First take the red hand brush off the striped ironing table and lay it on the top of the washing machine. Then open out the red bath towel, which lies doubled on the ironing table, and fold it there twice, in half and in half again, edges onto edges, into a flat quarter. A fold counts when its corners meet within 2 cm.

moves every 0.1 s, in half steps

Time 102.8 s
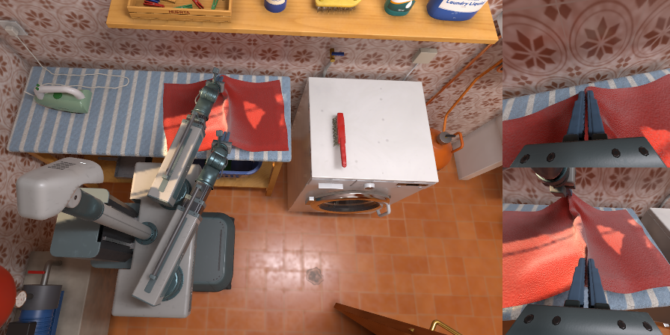C571 R480826404512562578599500485005e463787332 L471825478513561578599499484004e454787406

R499444498e499456498 L499444498e502456499
R499444498e499456498 L499444498e502456499
R499444498e499454498 L499444498e502454499
R499446498e500456500 L500446500e501456502
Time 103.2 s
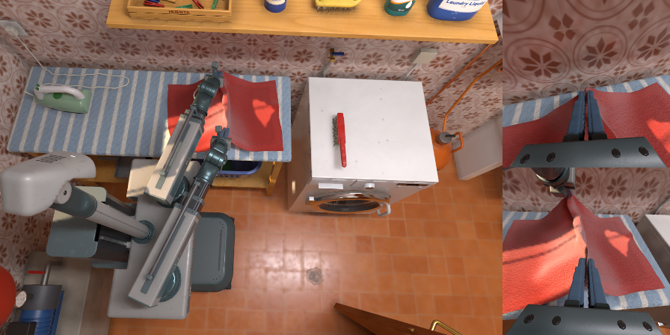C571 R480817404512562578599500485005e463777332 L471816478513561578599499484004e454777405

R499446498e500456500 L499446498e500456500
R501446497e500456500 L501446497e502456499
R501446497e500454500 L501446497e502454499
R499446498e500456500 L499446498e501456502
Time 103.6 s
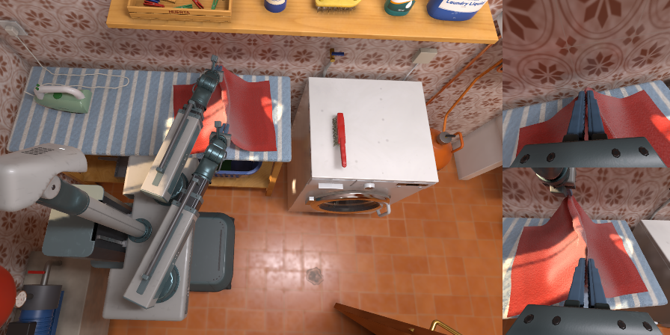C571 R480807404512562578599500485005e463767332 L471806478513561578599499484004e455767406

R499446498e499456498 L499444498e500456500
R499446498e500456500 L499446498e500456500
R499446498e500454500 L499446498e500454500
R499446498e499456498 L499446498e500456500
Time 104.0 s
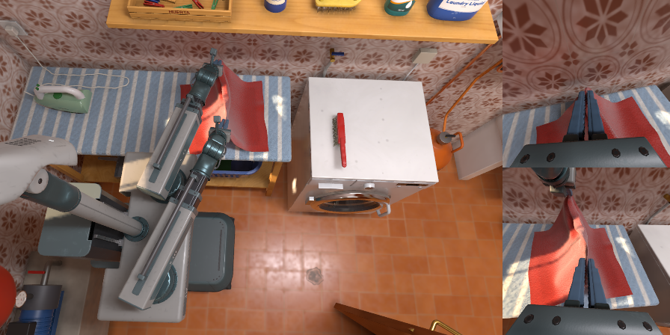C571 R480796404512562578599500485005e463757332 L471795478513561578599499484004e454757406

R499446498e500456500 L499446498e500456500
R501446497e500456500 L499446498e502456499
R501446497e500456500 L499446498e502456499
R499450498e500456500 L499448498e501456502
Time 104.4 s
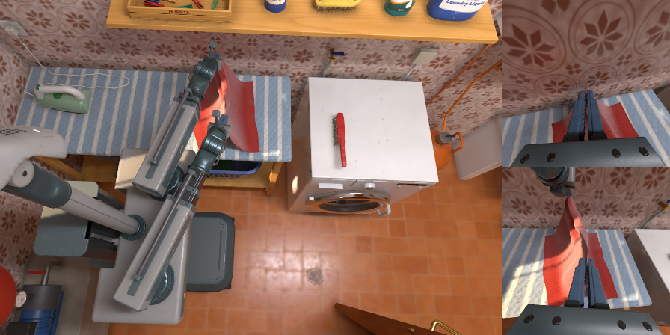C571 R480786404512562578599500485005e463747332 L471785478513561578599499484004e454747406

R498456496e500456504 L499456498e502456504
R498464496e500462504 L499464498e503462505
R499476498e501476502 L501476497e502476504
Re501492502 L501488497e502492499
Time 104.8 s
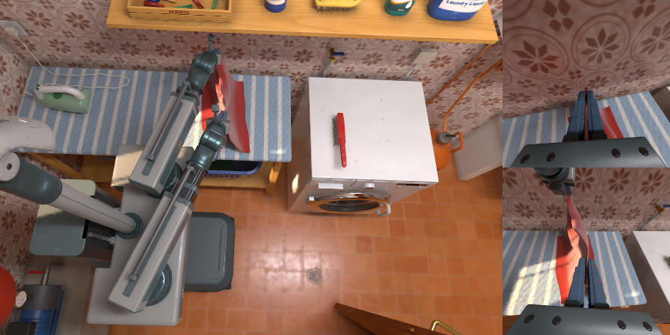C571 R480779404512563576599500485005e463739333 L471778478513562577599499484004e455739406

hold
hold
hold
hold
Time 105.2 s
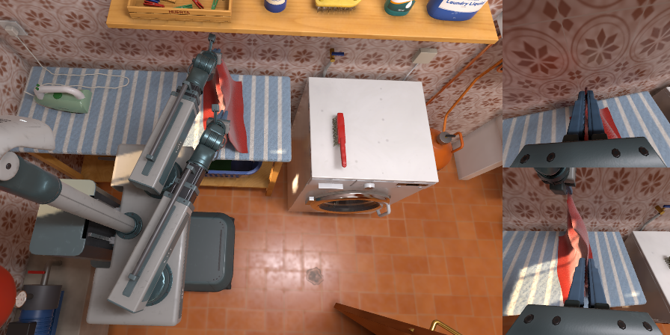C571 R480779404512563576599500485005e463739333 L471778478513562577599499484004e455739406

hold
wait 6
R519496493500498500500 L523496498500498500500
R540498492500496500500 L553496500500496500500
R566498491500494500500 L585498502500494500500
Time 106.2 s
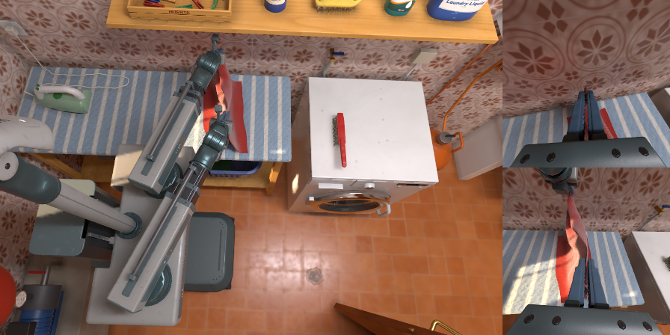C571 R484779403511563577599500486005e466739332 L476778478512562577599499486004e459739407

R584498490500492500500 L605498504500492500500
R593498487500492500500 L619496504501492502500
R595498487500492500500 L620496502501492502500
R598496488500494500500 L617496501500492500500
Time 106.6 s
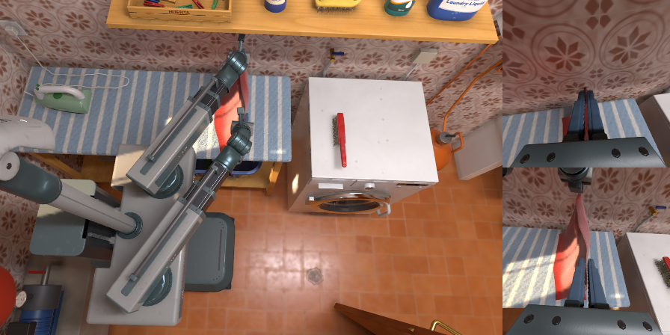C571 R503779401506563577600500492005e485739332 L500778479507562578600500491004e482739410

R599496489500494500500 L617496501500494500500
R601496489 L617496501500496500500
R605498489499496498500 L619494500502496499500
R608498490499496498500 L618494498502496499500
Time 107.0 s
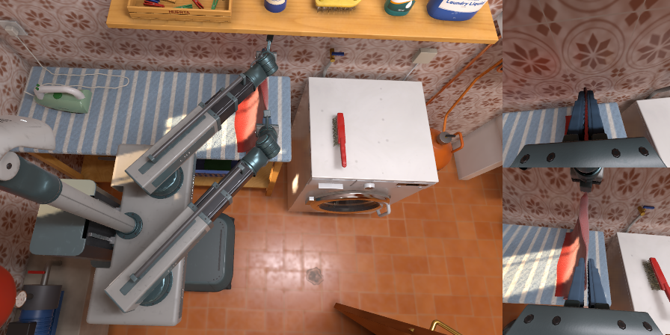C571 R524779399503563577600500495005e505739332 L526778479504562578600500496004e506739413

R611496492 L617496496
R614496493 L617496496
R616496493 L616494494
R617496492 L618494494
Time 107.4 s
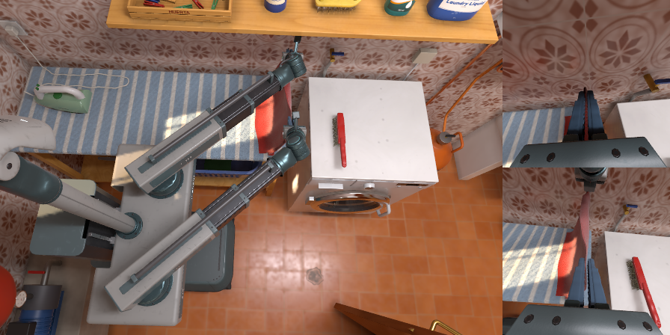C571 R549779398503563577600500496005e528739333 L551778478503562578600500497004e530739414

R617496492 L618496494
R616496493 L616496494
R609496493 L610494495
R581496493 L580494496
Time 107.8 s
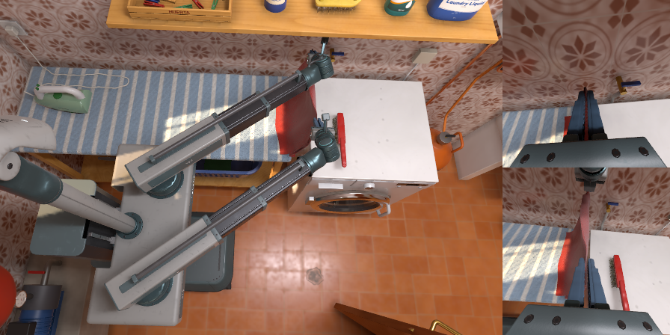C571 R574779397503563577600500496005e552739334 L576778477503562578600500497004e554739415

R540496495 L539494498
R479494497 L479494499
R436494499 L437492498
R428494498 L428492498
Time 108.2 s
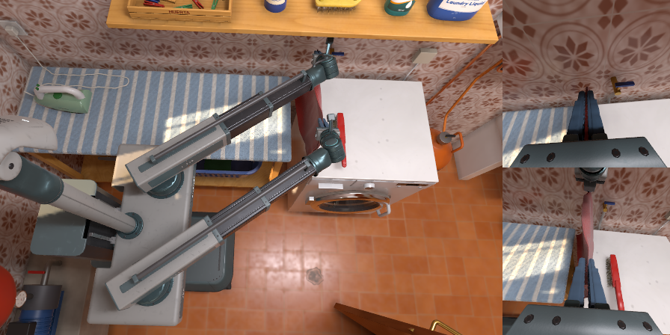C571 R576779397503563577600500496005e551739334 L578778477503562578600500496004e553739415

R448494498500498500500 L447494500500498500500
R475496498 L475496498
L491496500
L497494499
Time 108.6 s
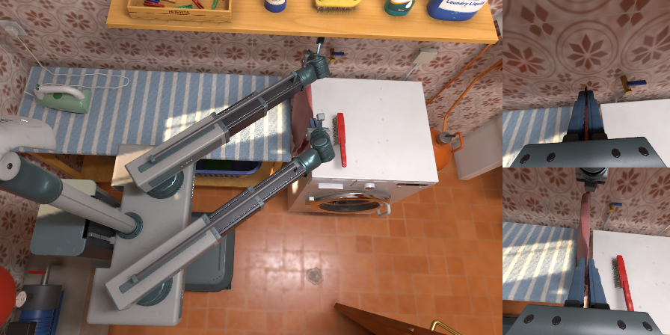C571 R567779397502563577600500497005e545739333 L569778477502562578600500497004e547739415

hold
hold
hold
R497496497
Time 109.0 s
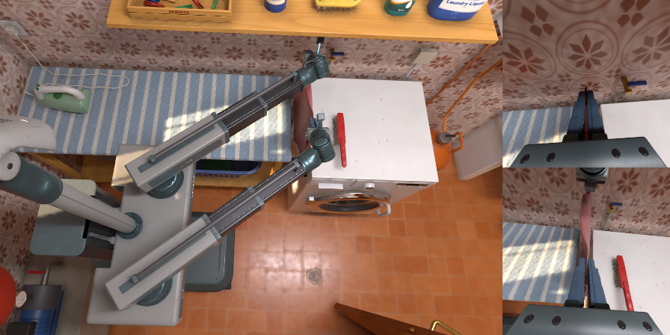C571 R567779397502563577600500497005e545739334 L569778477502562578600500497004e547739415

hold
R496494495
hold
R497496497
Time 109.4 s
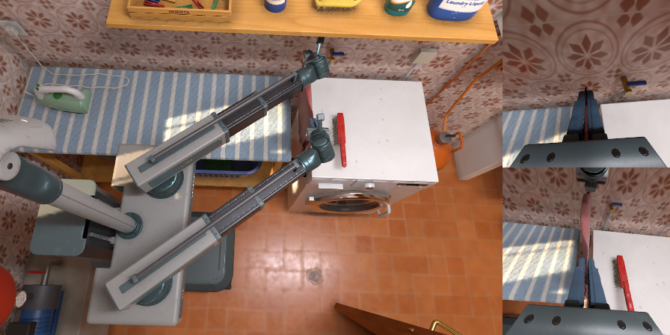C571 R567779397502563578600500497005e545739333 L569778477502562578600500497004e547739415

hold
hold
hold
hold
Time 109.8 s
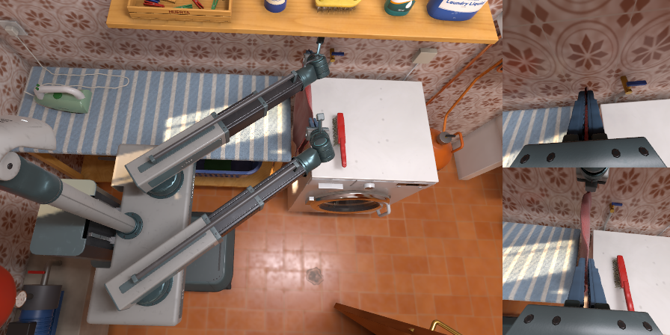C571 R567779397502563577600500497005e545739333 L569778477502562578600500497004e547739415

hold
hold
hold
hold
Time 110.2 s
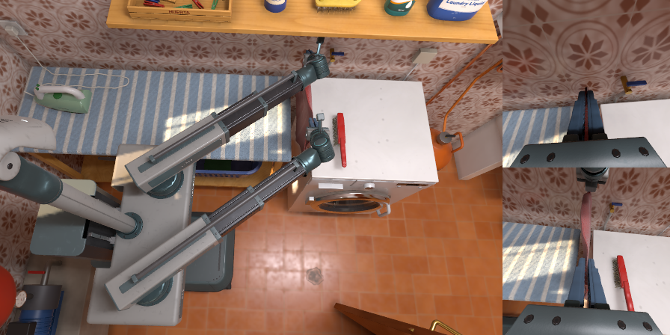C571 R567779397502563577600500497005e545739333 L569778477502562578600500497004e547739415

hold
hold
hold
hold
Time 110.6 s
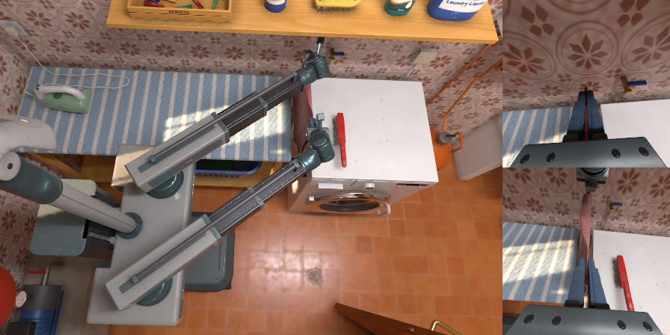C571 R567779397502563577600500497005e545739333 L569778477502562578600500497004e547739415

hold
hold
hold
hold
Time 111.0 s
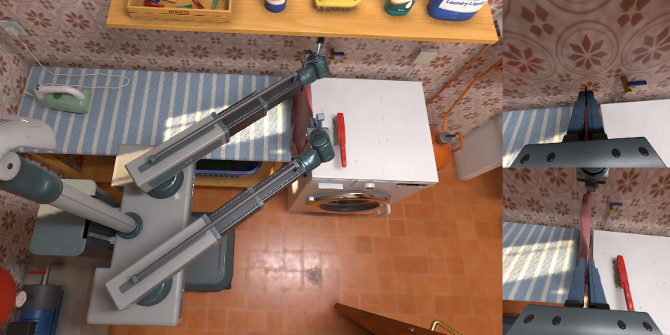C571 R567779397502563577600500497005e545739333 L569778477502562578600500497004e547739415

hold
hold
hold
hold
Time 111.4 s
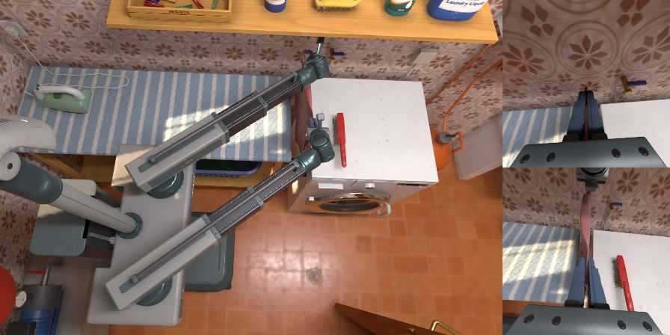C571 R567779397502563577600500497005e545739333 L569778477502562578600500497004e547739415

hold
hold
hold
hold
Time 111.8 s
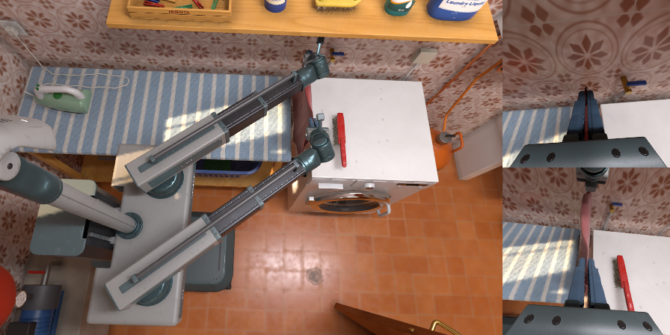C571 R567779397502563577600500497005e545739333 L569778477502562578600500497004e547739415

hold
hold
hold
hold
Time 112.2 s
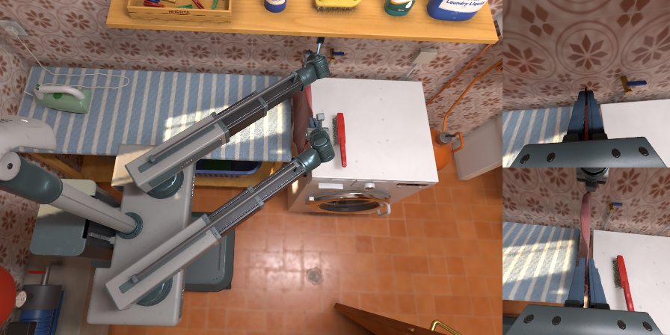C571 R567779397502563577600500497005e545739333 L569778477502562578600500497004e547739415

hold
hold
hold
hold
hold
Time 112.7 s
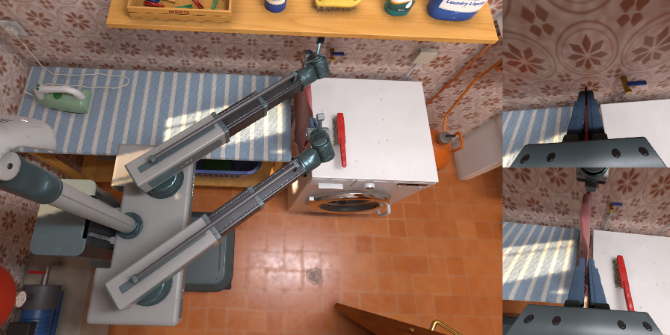C571 R567779397502563577600500497005e545739333 L569778477502562578600500497004e547739415

hold
hold
hold
hold
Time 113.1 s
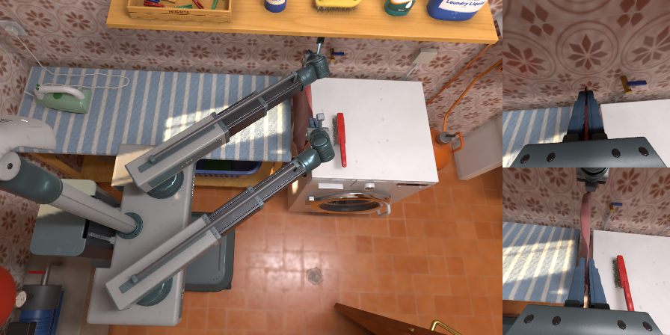C571 R567779397502563577600500497005e545739333 L569778477502562578600500497004e547739415

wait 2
L497496499
R498502496 L497500499
R498510496e500516500 L497510497e500516500
R498522496e500526500 L497520497e500526500
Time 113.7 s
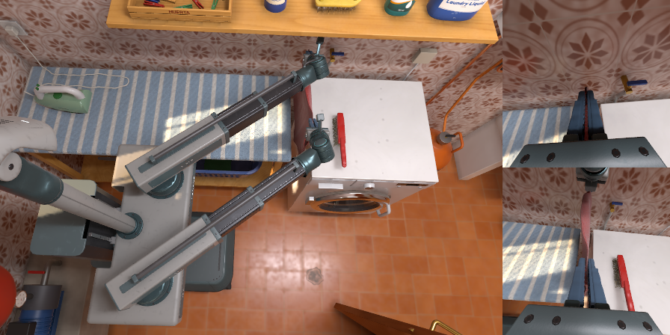C571 R567780397502563577600500497005e545740333 L569780477502562578600500497004e547740415

R497530497e500534500 L497528499e500534500
R497538499e501540502 L497536499e501540502
R497546499e502544504 L497546499e502544504
R498554496e501546506 L499552498e501546506
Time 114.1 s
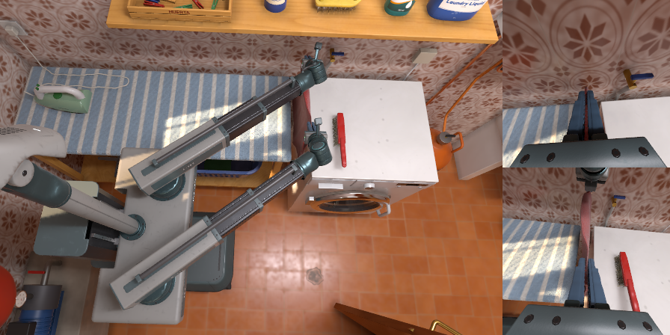C571 R567787397502563577600500497005e545748334 L569787477502563578600500497004e547748415

R498552496e502546504 L499550498e502546504
R497548497e501544502 L497546497e499544503
R497548497e501544502 L497548497e499544503
R497546497e501544502 L497546499e501544502
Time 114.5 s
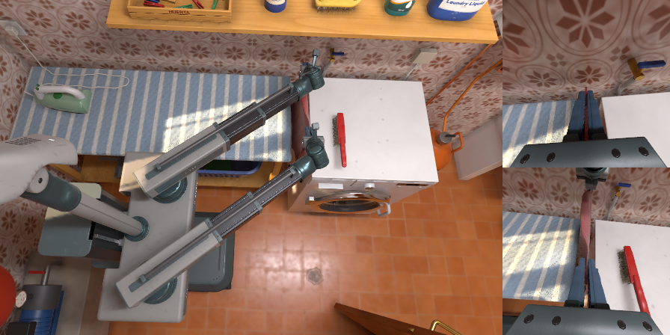C571 R567798397502565576600500497005e545758334 L569798477502564577600500497004e547758415

R499546498e501544502 L497544499e501544502
R499546498e503544501 L497544499e501544502
R498546496e501544502 L499544498e501544502
R498546496e500544500 L499544498e501544502
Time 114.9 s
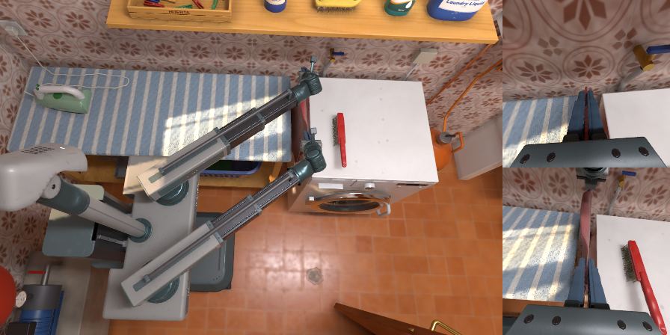C571 R567808397502565576600500497005e545768334 L569808477502564577600500497004e547768415

R498546496e501546502 L499544498e501546502
R497550499e502546504 L497548499e499546503
R497548497e501544502 L497548499e499544503
R497546497e501544502 L497546499e501544502
